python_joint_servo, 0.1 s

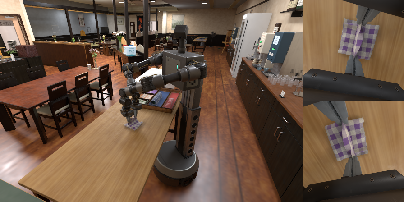R joints 77 11 -111 96 -65 -18 137, 457 -80 76, 5 4 -100, 59 -81 0, 2. L joints 80 -10 -120 52 -59 17 13, 541 -16 79, -12 -8 -99, -59 81 0, 2. Torso joints 860. Base. Camera 841 1081 841, -38 -81 -45, -90 43 0
right.servo_j([1.347, 0.199, -1.934, 1.675, -1.141, -0.308, 2.391])
right.gripper.move(0.002)
left.servo_j([1.398, -0.173, -2.094, 0.913, -1.037, 0.292, 0.235])
left.gripper.move(0.002)
torso.move(0.860)
base.move(0.000, 0.000, 0.000)

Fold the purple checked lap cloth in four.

right.servo_j([1.320, 0.214, -1.947, 1.626, -1.106, -0.313, 2.327])
right.gripper.move(0.000)
left.servo_j([1.358, -0.236, -2.144, 0.771, -1.018, 0.345, 0.190])
left.gripper.move(0.000)
